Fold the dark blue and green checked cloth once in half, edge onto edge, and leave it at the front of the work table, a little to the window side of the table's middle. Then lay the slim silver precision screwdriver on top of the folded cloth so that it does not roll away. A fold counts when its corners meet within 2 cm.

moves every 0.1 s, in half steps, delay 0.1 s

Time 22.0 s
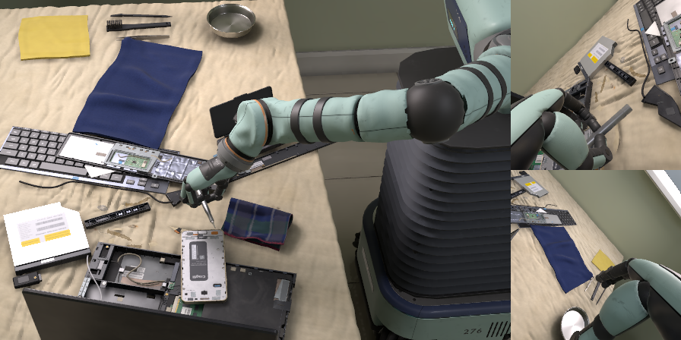C545 R528716622501600500401500489081t513490603i518589604m503590605e559689697 L492774501499600500590501543000t514471590i516454592m506462552e576699483

L553498505500462497500
L551498504500462497500
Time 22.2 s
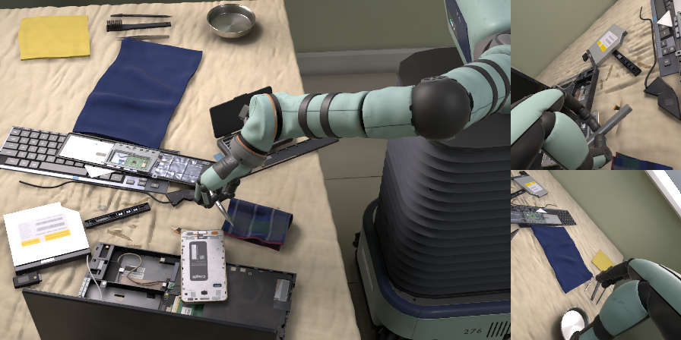C545 R528716622500600500401500489081t513490603i518589604m503590605e559689697 L498774501499600500583501555000t514471590i516454592m506462552e578697483

L551500504500466497500
L551504504499474499500e504502496
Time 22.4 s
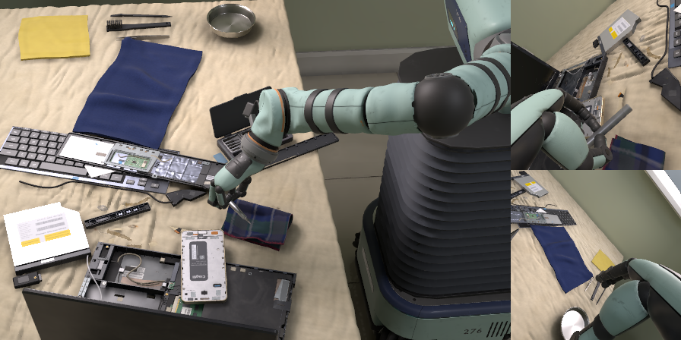C545 R528716622500600500401500489081t513490603i518589604m503590605e559689697 L503774501499600500575500566000t514471590i516454592m506462552e579696483

L547510503499484499500
L543514504500492497500
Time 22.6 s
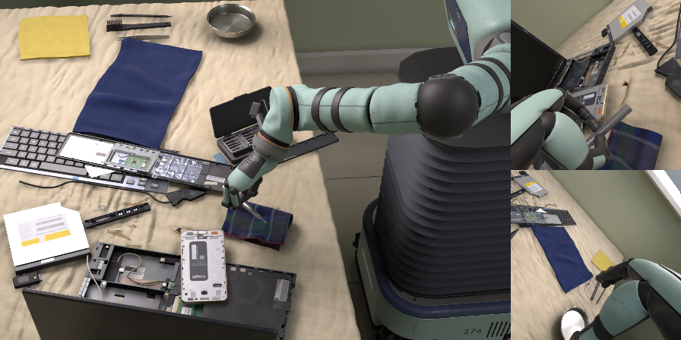C545 R528716622500600500401500489081t513490603i518589604m503590605e559689697 L509775502499600500569501573000t514471590i516454592m506462552e580695482

L533512503
hold
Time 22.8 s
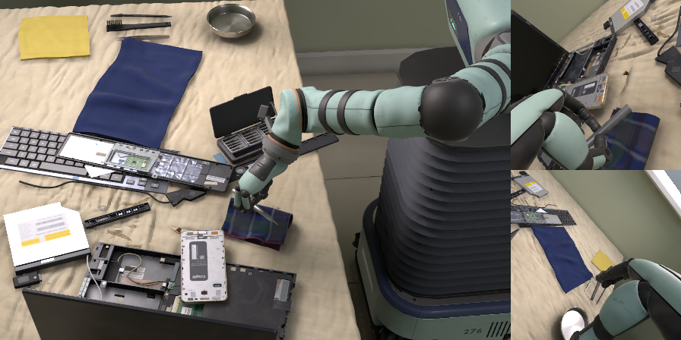C545 R528716622500600500401500489081t513490603i518589604m503590605e559689697 L513777502500600500567500574000t514471590i516454592m506462552e582696481

hold
L501498501
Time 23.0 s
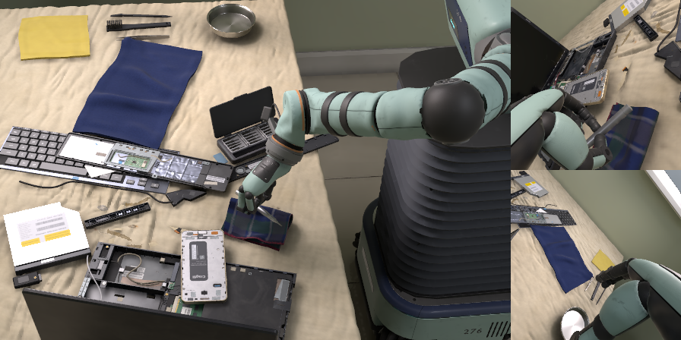C545 R528716622500600500401500489081t513490603i518589604m503590605e559689697 L514777502500600500567500574000t514471590i516454592m506462552e582696480

hold
L503506500
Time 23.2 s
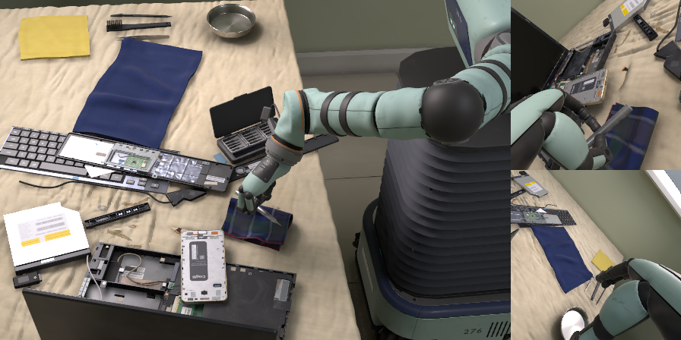C545 R528716622500600500401500489081t513490603i518589604m503590605e559689697 L514777502500600500567500574000t514471590i516454592m506462552e582696480

L503520500
L503530500
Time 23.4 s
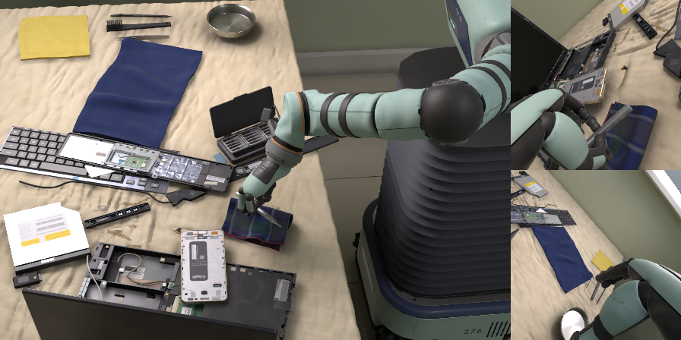C545 R528716622500600500401500489081t513490603i518589604m503590605e559689697 L514779502500600500567500574000t514471590i516454592m506462552e582696480

L503528500
L503522500
